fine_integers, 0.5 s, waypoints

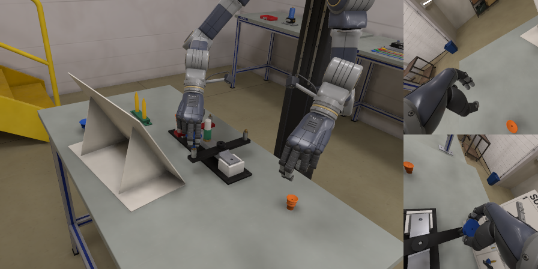R 485 78 125, -1 -1 -100, 63 77 -1, 32, tips 14 21 124, 24 67 125, 5 69 125, -10 43 56, -22 42 51. L 420 401 192, 0 0 -100, -97 -25 0, 37, tips 15 -21 124, 24 -73 125, 6 -73 125, -10 -40 66, -21 -39 60. Base. Camera 962 792 635, -50 -71 -50, -83 55 5
48481,7809,12490,-10556,-29565,201,3156,1428,2150,12427,2358,6673,12482,547,6937,12531,-1008,4301,5577,-2183,4167,5064,42014,40119,19248,-24809,19214,-15,3699,1466,-2074,12403,2399,-7293,12538,634,-7252,12493,-999,-4039,6575,-2140,-3895,5970,0,0,0

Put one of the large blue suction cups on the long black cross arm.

48591,7976,11490,-10560,-29599,-7,1656,1767,5037,11610,2178,5326,12113,523,5309,11921,-1020,4328,5560,-2143,4168,5062,42061,40102,19268,-24806,19211,-7,3609,1532,-2127,12374,2398,-7361,12563,636,-7199,12466,-1003,-4035,6444,-2116,-3898,5975,-68,30,-2
